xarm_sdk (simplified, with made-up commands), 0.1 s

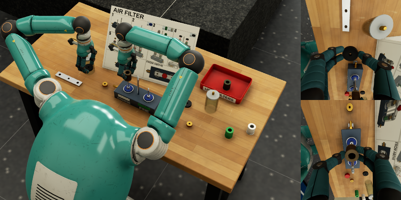R 393 59 996, 0 0 -100, 100 0 0, 23, tips 0 -20 145, 12 20 146, -12 21 146. L 364 245 969, 0 0 -100, 100 0 0, 33, tips 0 25 145, 12 -24 146, -12 -25 146. Base. Camera -653 -660 2337, 55 32 -77, 50 -86 0
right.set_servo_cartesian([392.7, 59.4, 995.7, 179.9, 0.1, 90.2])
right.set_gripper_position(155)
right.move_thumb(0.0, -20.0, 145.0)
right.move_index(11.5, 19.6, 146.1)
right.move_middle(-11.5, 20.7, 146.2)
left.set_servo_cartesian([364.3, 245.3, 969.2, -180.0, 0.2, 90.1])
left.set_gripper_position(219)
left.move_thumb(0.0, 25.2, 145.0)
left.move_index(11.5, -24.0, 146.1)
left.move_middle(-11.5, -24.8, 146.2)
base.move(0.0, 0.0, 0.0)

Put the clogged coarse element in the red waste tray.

right.set_servo_cartesian([392.8, 59.4, 1000.2, 179.9, 0.1, 90.2])
right.set_gripper_position(52)
right.move_thumb(0.0, -12.8, 142.7)
right.move_index(11.5, 14.6, 144.8)
right.move_middle(-11.5, 13.7, 144.2)
left.set_servo_cartesian([364.2, 245.3, 969.5, -180.0, 0.2, 90.1])
left.set_gripper_position(115)
left.move_thumb(0.0, 18.1, 143.0)
left.move_index(11.5, -19.4, 144.7)
left.move_middle(-11.5, -17.0, 144.2)
base.move(-0.1, -0.1, 0.0)
